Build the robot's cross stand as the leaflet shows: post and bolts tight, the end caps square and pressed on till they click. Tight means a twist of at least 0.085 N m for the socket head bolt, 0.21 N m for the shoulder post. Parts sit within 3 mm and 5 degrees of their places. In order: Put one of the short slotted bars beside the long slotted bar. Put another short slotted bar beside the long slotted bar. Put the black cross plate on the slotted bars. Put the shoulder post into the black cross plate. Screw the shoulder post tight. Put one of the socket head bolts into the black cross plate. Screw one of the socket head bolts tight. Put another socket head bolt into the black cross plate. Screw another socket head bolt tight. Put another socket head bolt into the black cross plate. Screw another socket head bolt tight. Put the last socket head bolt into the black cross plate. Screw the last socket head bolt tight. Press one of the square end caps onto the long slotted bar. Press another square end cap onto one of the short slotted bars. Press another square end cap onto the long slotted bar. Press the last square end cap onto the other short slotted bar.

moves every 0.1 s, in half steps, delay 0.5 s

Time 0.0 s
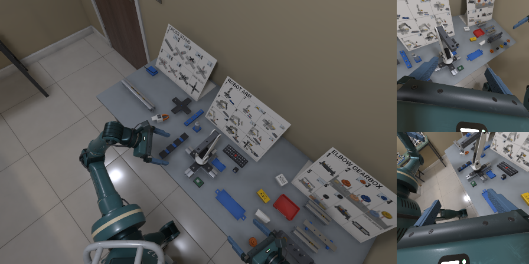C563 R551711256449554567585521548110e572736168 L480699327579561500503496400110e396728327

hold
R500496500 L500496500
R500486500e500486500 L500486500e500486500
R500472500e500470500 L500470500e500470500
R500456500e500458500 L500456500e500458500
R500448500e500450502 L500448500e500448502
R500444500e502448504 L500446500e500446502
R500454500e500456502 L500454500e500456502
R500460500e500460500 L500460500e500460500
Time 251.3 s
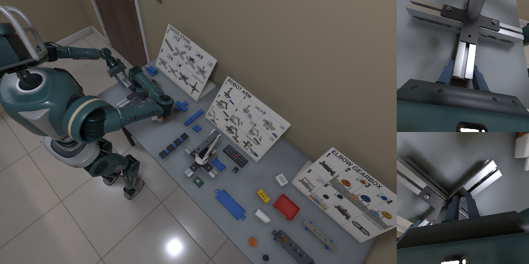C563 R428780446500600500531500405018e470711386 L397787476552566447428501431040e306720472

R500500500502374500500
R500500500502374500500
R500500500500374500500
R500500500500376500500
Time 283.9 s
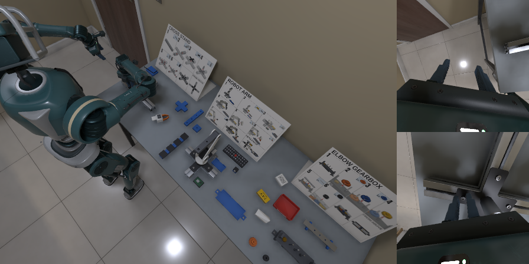C563 R407780467500600500598500478017e449705408 L365752506515594531528526408060e281690475

R500500500502374500500
R500500500500374502500
R500500500500374502500
R500500500500376500500
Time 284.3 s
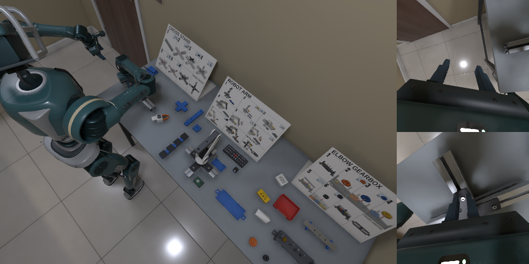C563 R407780467500600500578500562017e449703409 L365752506515594531528526408060e281690475

R500500500502374500500
R500500500502374500500
R500500500500374500500
R500500500500380500500
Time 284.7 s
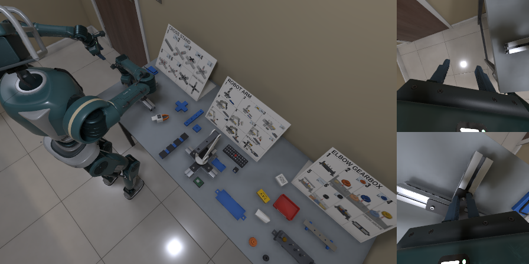C563 R407780467500600500500500600017e449701410 L365752506515594531528526408060e281690475

R500500500500408500500
R500500500500442500482
R500500500500472500500
R500500500500490500500
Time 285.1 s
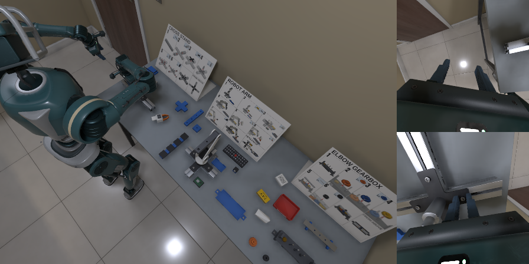C563 R407780467500600500422500562017e449700410 L365752506515594531528526408060e281690475

hold
R500500500500508500500
R500500500500550500500
R500500500500596500500
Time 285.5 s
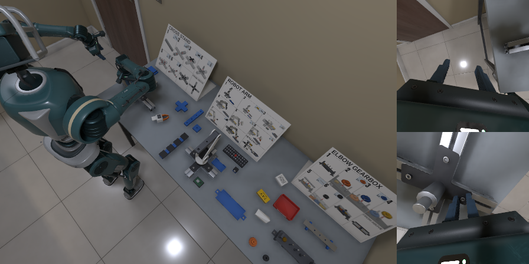C563 R407780467500600500400500509012e449699410 L365752506515594531528526408060e281690475

R500500500500620500500
R500500500498624500500
R500500500498626500500
R500500500500626500500
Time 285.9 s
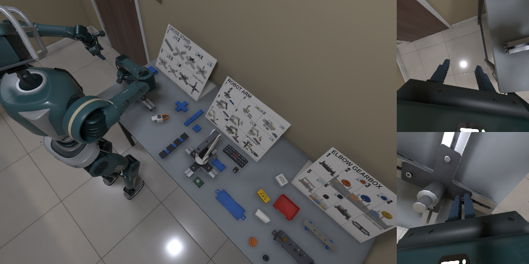C563 R407780467500600500401500512008e449699410 L365752506515594531528526408060e281690475

R500500500500626500500
R500500500498626500500
R500500500498626500500
R500500500500626500500
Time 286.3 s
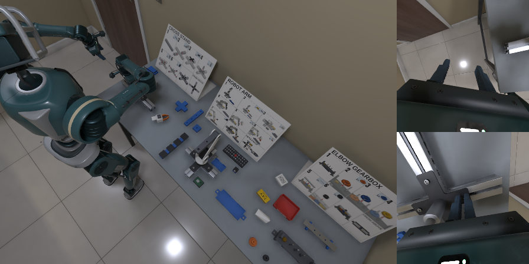C563 R407780467500600500443500582008e449700410 L365752506515594531528526408060e281690475

R500500500500626500500
R500500498498626500500
R500500498498626500500
R500500498498624500500e500504498
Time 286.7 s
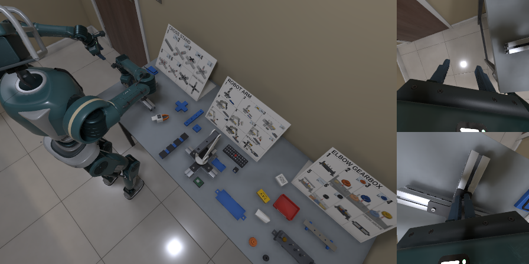C563 R407780467500600500529500596008e449701409 L365752506515594531528526408060e281690475

R500500500498624500500
R500500500498626500500
R498500500500626500500
R498500500500620500500
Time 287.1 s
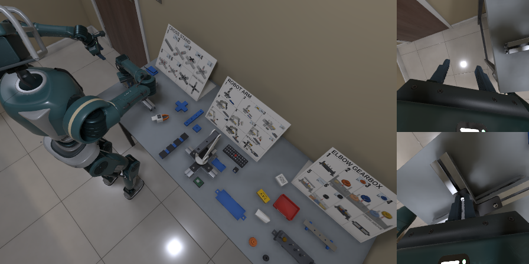C563 R407780467500600500593500537008e449703409 L365752506515594531528526408060e281690475

R498500500500592502500
R498500500500560502500
R498500500500528500500
R498500500500510500500
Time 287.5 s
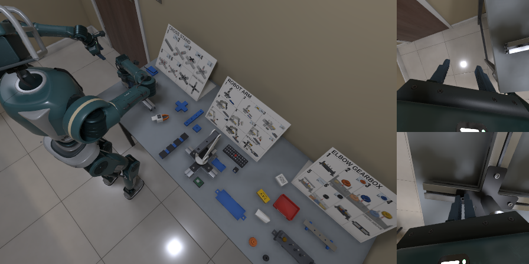C563 R407780467500600500587499450008e449705408 L365752506515594531528526408060e281690475

hold
hold
R498500500500498500510
hold
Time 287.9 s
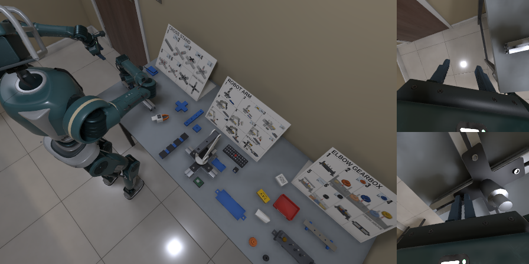C563 R407780467500600500545500411008e449707407 L365752506515594531528526408060e281690475

hold
R502500500
R502500500500492500500
R502500500500450500500
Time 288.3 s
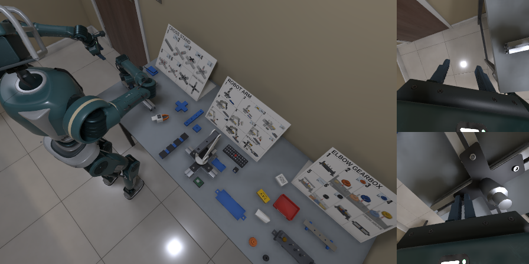C563 R407780467500600500543500410008e449707407 L365752506515594531528526408060e281690475

R500500500500406500500
R500500500500380500500
R500500500500376502500
R500500500500374502500
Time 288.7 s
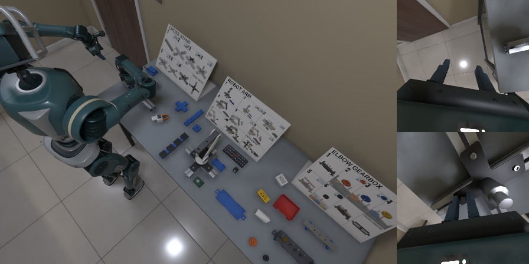C563 R407780467500600500544500410018e449707408 L365752506515594531528526408060e281690475

R502500500502374500500
R500500500502374500500
R500500500500374500500
R500500500500374500500
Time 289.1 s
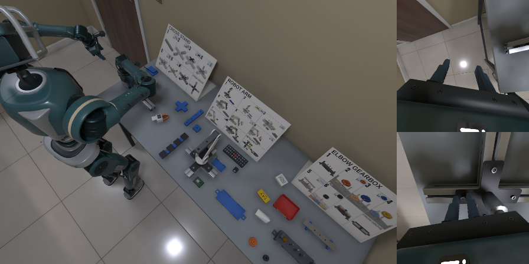C563 R407780467501600499590499457018e449705408 L365752506515594531528526408060e281690475

R500500500500376502500
R500500500500376502500
R500500500502374500500
R500500500502374500500
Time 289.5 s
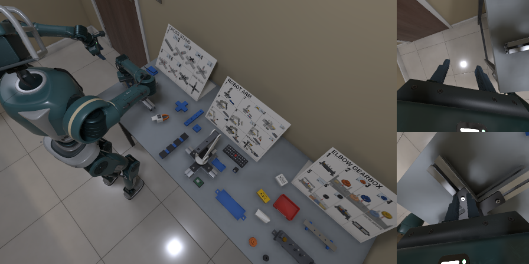C563 R407780467500600500590500544018e449703409 L365752506515594531528526408060e281690475

R500500500500374500500
R500500500500374500500
R500500500500374500500
R500500500500374500500
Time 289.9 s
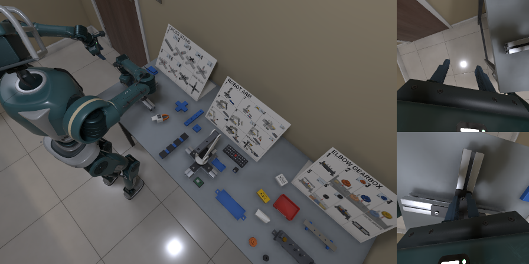C563 R407780467500600500523500597018e449701409 L365752506515594531528526408060e281690475

R498500500500380502500
R500500500500408502500
R500500500500442500482
R500500500500472500500
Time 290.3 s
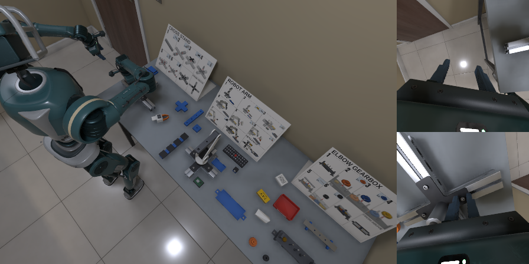C563 R407780467500600500437500578018e449700410 L365752506515594531528526408060e281690475

hold
hold
R500500500500508500500
R500500500500550500500
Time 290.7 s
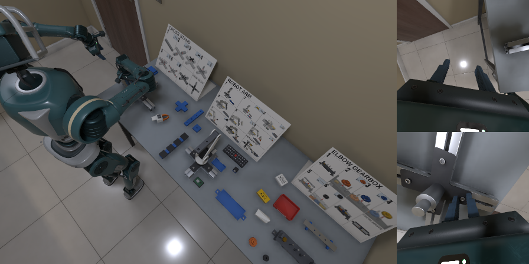C563 R407780467500600500401500515016e449699410 L365752506515594531528526408060e281690475

R500500500500596498500
R500500500500620498500
R500500500500624500500
R500500500500626500500
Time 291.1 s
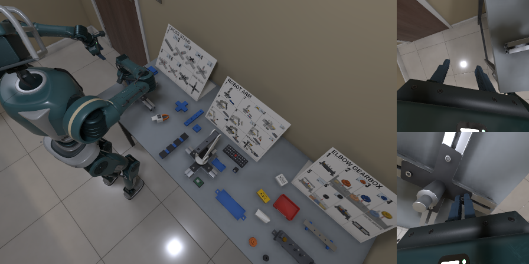C563 R407780467500600500400500508008e449699410 L365752506515594531528526408060e281690475

R500500500498626500500
R500500500498626500500
R500500500500626500500
R500500500500626500500
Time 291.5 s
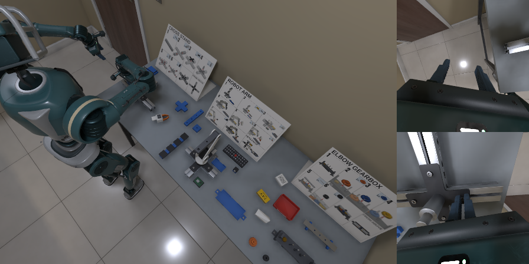C563 R407780467500600500426500568008e449699410 L365752506515594531528526408060e281690475

R500500500498626500500
R500500500498624500500
R500500500498624500500
R500500500500626500500e502502498
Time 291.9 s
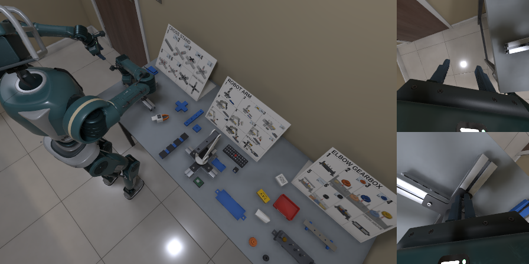C563 R407780467500600500507500600008e449701410 L365752506515594531528526408060e281690475

R500500500500626500500
R500500500498626500500
R500500500498626500500
R500500500500626500500
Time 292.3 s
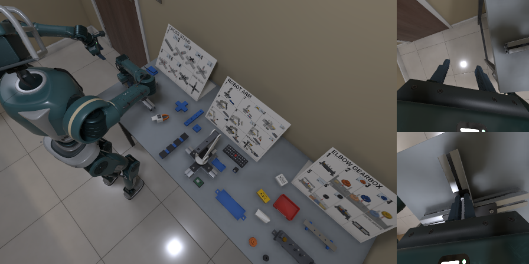C563 R407780467500600500582500557008e449703409 L365752506515594531528526408060e281690475

R500500500500620500500
R500500500500592500500
R500500500500558500500
R500500500500528500500
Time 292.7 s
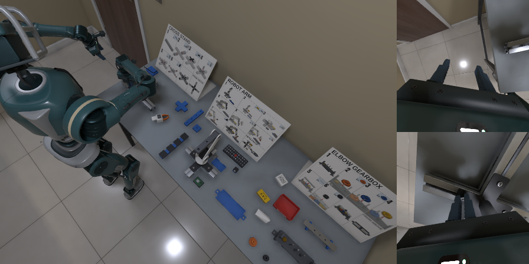C563 R407780467500600500596500471008e449704409 L365752506515594531528526408060e281690475

hold
hold
R498500500500500500510
hold
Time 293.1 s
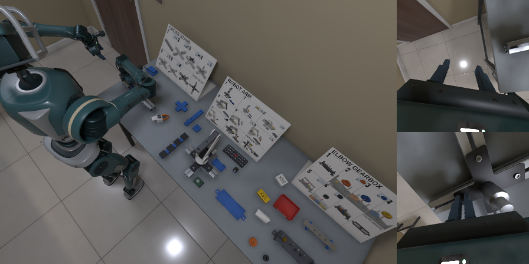C563 R407780467501600500551500414008e449706408 L365752506515594531528526408060e281690475

R500500500
hold
R500500500500492500500
R500500500500450500500
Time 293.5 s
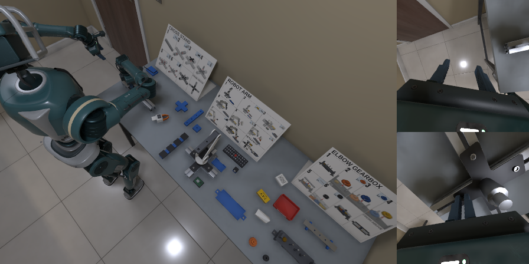C563 R407780467500600500544500410008e449707408 L365752506515594531528526408060e281690475

R500500500500404500500
R500500500500380500500
R500500500500376502500
R500500500500374502500
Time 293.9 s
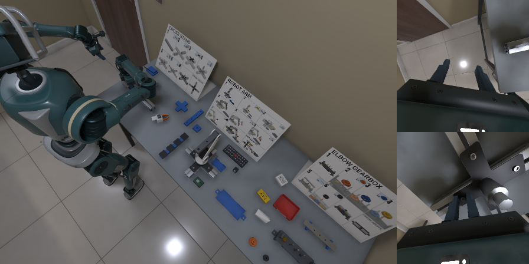C563 R407780467500600500544500410018e449707408 L365752506515594531528526408060e281690475

R502500500502374500500
R500500500502374500500
R500500500500374500500
R500500500500374500500
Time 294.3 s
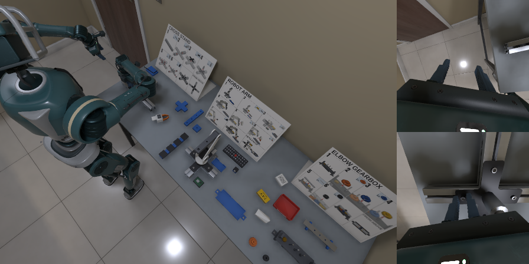C563 R407780467500600500590499457018e449705408 L365752506515594531528526408060e281690475

R500500500500374502500
R500500500500376502500
R500500500502376500500
R498500500502374500500
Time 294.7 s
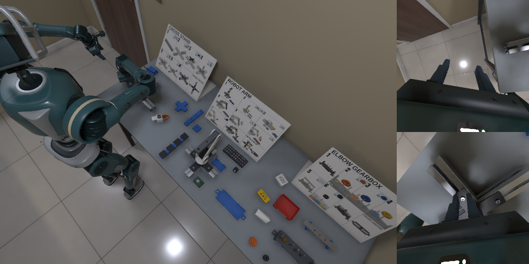C563 R407780467500600500590500544018e449703409 L365752506515594531528526408060e281690475

R500500500500374500500
R500500500500374500500
R500500500500374500500
R500500498500374500500
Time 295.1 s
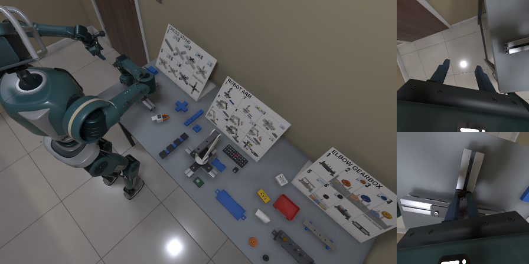C563 R407780467500600500523500597018e449701410 L365752506515594531528526408060e281690475

R500500500500380502500
R500500500500408502500
R500500500500442500482
R500500500500472500500
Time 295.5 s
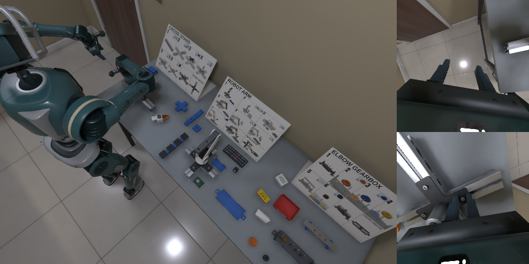C563 R407780467500600500438500578018e449700410 L365752506515594531528526408060e281690475

R500500500500490500500
hold
R500500500500508500500
R500500500500550500500
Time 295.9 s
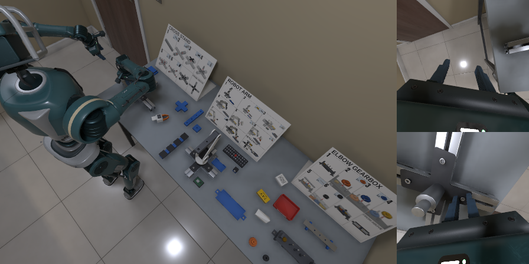C563 R407780467500600500401500515018e449699410 L365752506515594531528526408060e281690475

R500500500500596500500
R500500500500620500500
R500500500500624500500
R500500500498626500500
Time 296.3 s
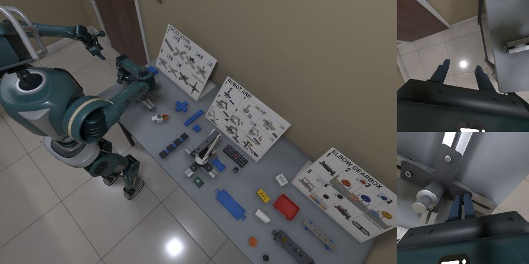C563 R407780467500600500400500507008e449699410 L365752506515594531528526408060e281690475

R500500500498626500500
R500500500498626500500
R500500500500626500500
R500500500498626500500
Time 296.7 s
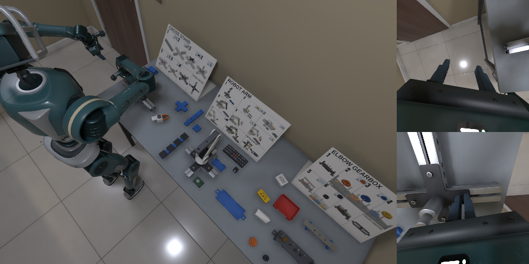C563 R407780467500600500426500568008e449700410 L365752506515594531528526408060e281690475

R500500500498626500500
R500500498498626500500
R500500498498626500500
R500500498498626500500e500502500
